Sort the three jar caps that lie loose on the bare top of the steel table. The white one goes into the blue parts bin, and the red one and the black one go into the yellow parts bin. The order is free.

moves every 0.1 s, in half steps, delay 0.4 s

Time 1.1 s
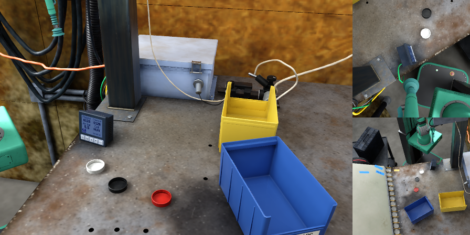C531 R428565458513599494446502416040e325508456

hold
R500512500
R500534500
R503560499502500501500
R504584495504502499500
R509590482511506500500
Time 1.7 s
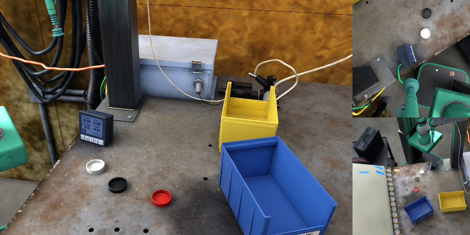C531 R428565458513599494446502416040e325508456

R514578467519510501500
R522570457522512499500
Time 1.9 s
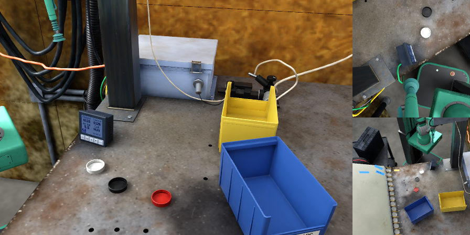C531 R428570458513599494446502416040e324509456

R529570444517516494500
R530570434509520488500
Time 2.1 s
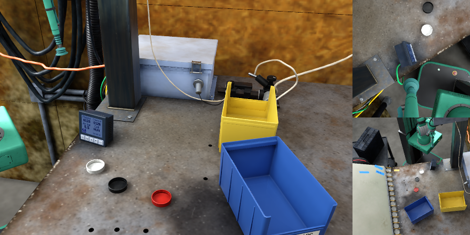C531 R428578458512599496446503416040e323509456

R532570431500520483500
R532570429494520481500
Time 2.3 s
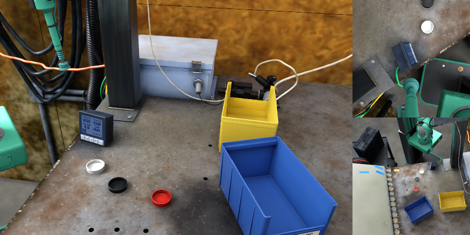C531 R430587454512599502443509419040e325509459

R533568427492520480500
R535568428492520480500
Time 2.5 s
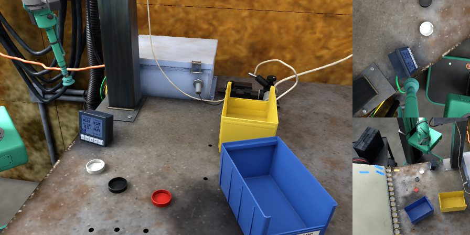C531 R434597447515598510437517424040e329509461

R534566431492518480500
R529564438492514482500
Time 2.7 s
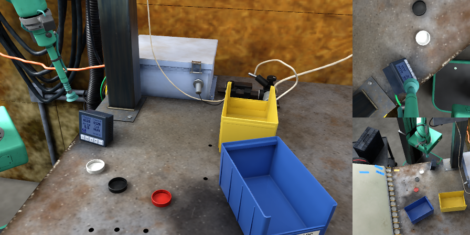C531 R437603441520598510433520428040e332509462

R518554462492508486500
R507542486
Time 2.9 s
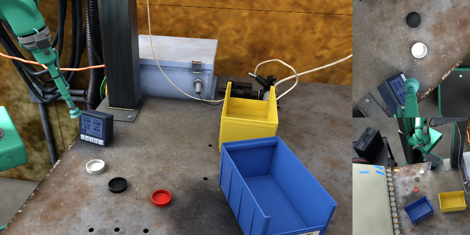C531 R440611433527596506430524433040e334510463

R503520497497502497500
hold
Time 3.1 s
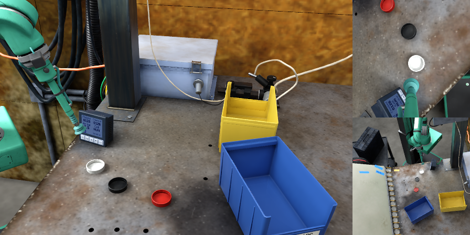C531 R445620423535594502427529438040e338510462

hold
hold
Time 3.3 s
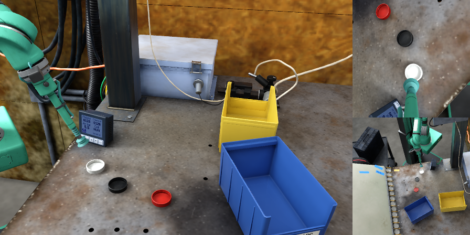C531 R446625420538592500426530439040e341511461

hold
hold
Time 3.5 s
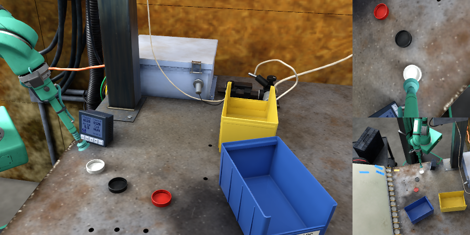C531 R446628420539592499426530440040e342511461

hold
hold
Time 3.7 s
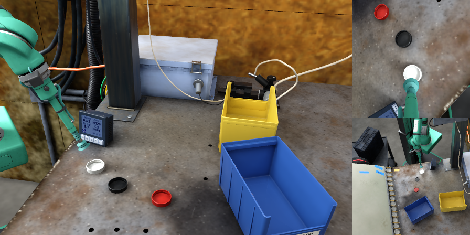C531 R446628420539592498426530440040e342511461

R504504499502500505500
R510512497504500512500
R515520495508500520500
R517524494508500524460
R518526492508500524500
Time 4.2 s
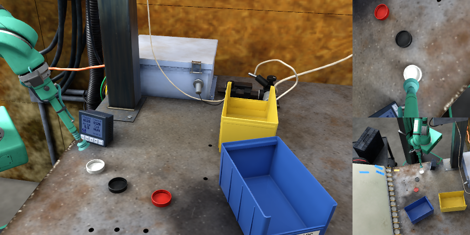C531 R446627420539592498426530440040e341511461

R517524494509500522500
R512526496508500520500
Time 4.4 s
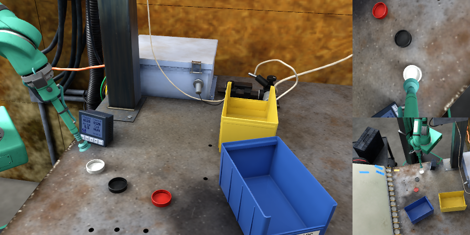C531 R447628420537593499425529440040e345511459

R510528497507500515500
R507530498503500510500
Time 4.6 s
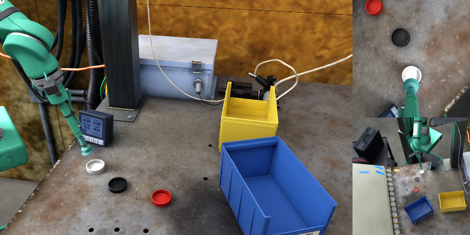C531 R449632419526596503423523441040e354511454

R503528499
R499526502500500500500
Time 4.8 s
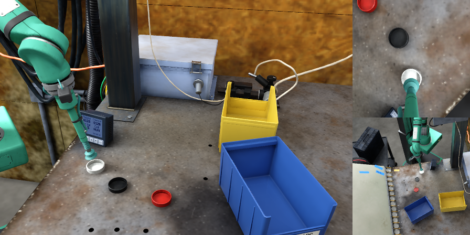C531 R451634418518598506421518442040e362512450

R498522499
R500516500
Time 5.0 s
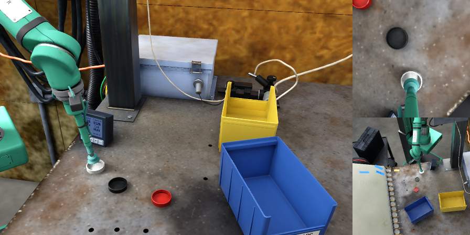C531 R452638418511599509420514442000e369513447

hold
R498498499
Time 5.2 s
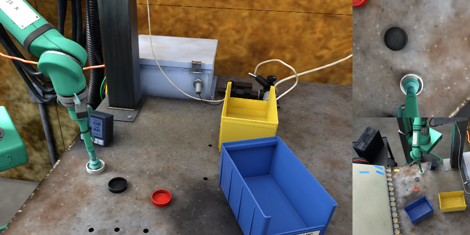C531 R453641417509599509420513442000e372514446

R500478500501500496500
R510450497498500489500
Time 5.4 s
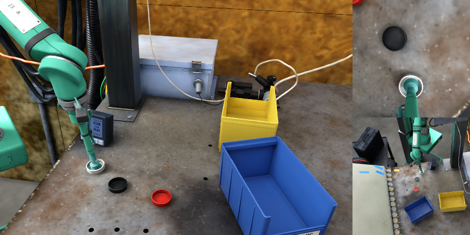C531 R453643417509599509420513442000e373515445

R524434494493500485500
R546442491492500480500
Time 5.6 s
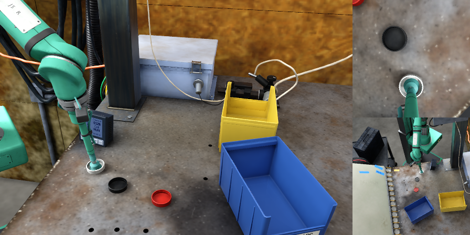C531 R453643417510599508420513442000e373515445

R560458488493500478500
R556472486492500480500
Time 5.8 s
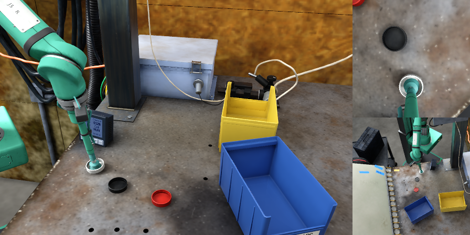C531 R453643417510599509420513442000e371514446

R539484491495500485500
R521492495497500490500
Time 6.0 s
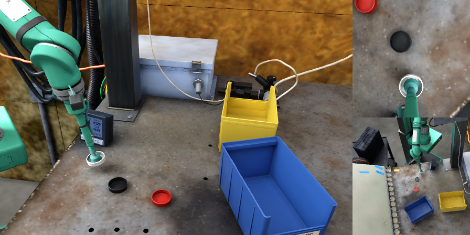C531 R454636417515599507420517442000e366512448

hold
hold
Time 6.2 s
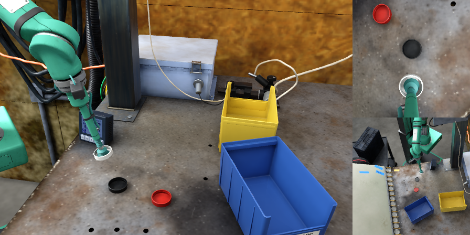C531 R461629415524597504422522441000e365512449

hold
R502500501
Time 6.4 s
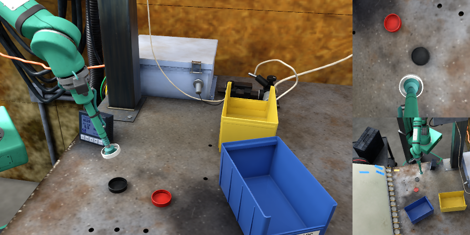C531 R466628414530596502424525440000e365512449

hold
R513494498499500497500
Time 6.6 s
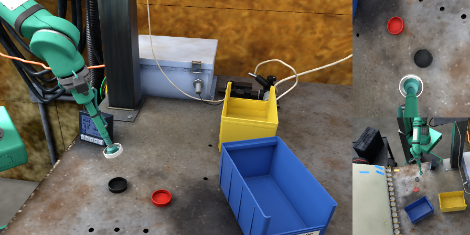C531 R467627414531595501424526440000e365512449

R537486492497500490500
R562476487494500483500
R582468481489500472500
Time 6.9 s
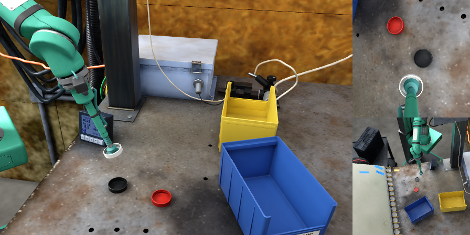C531 R467627414531595501424526440000e365512449

R593462479489498471500
R597460478491498478500
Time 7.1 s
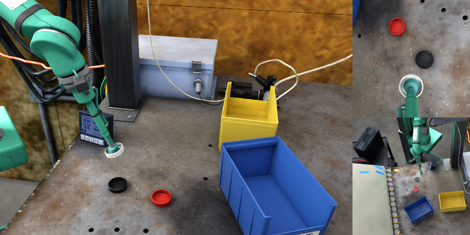C531 R469626413533594501425527440000e365512449

R601460475495500485500
R601460475497500490500
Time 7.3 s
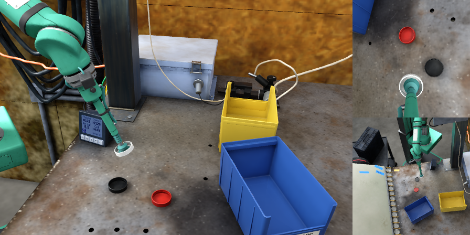C531 R476623412540592498427531439000e366512449

R600460477498498493500
R599460479
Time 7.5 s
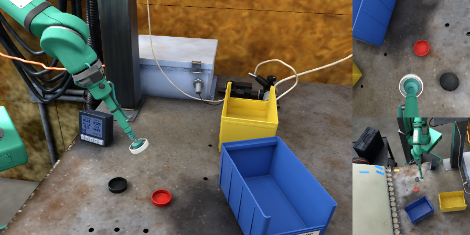C531 R484620410547588496430535438000e368513448

R599462479498498495500
R598462476498498495500
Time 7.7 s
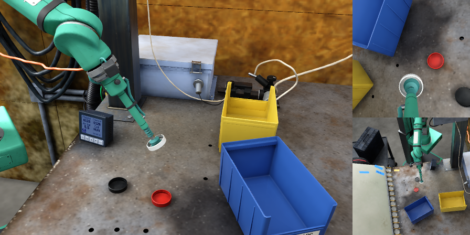C531 R498615406552585494432537437000e374514446

R596468475498498493500
R595480479
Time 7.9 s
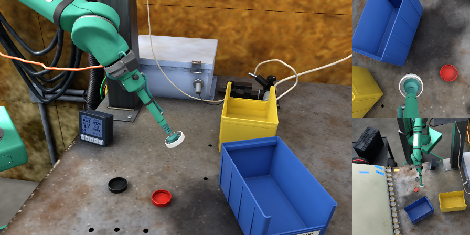C531 R509610404553584494433538436000e381516444

R590490480498500495500
R586498480498500495500
